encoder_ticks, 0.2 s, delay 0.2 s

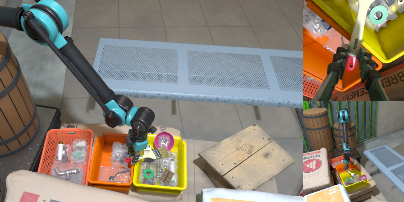R joints 103 80 144 -7 96 -49, 14 -757 442, -10 13 -99, -81 -58 0, 21. Camera -573 -871 1552, 63 6 -77, 15 -99 5
3219,2959,3691,1966,3140,1490,21

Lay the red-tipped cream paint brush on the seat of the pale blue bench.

3242,2841,3716,2062,3060,1472,0
